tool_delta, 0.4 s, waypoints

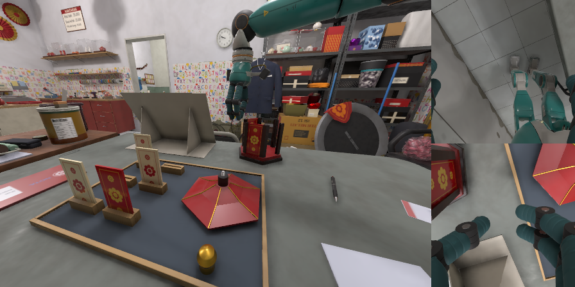R 74 70 472, -2 100 -2, -53 -3 -85, 26, tips 0 -22 145, 12 21 146, -12 21 147. L -396 -62 -37, 0 100 0, 70 0 72, 126, tips 0 75 145, 12 -74 147, -12 -74 147. Base. Head -46 20. Camera 270, 0 34 94, 100 0 0

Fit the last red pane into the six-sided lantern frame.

R454644504501500486501t500501500i500500500m500500500 L500500500500500500500 B500500500
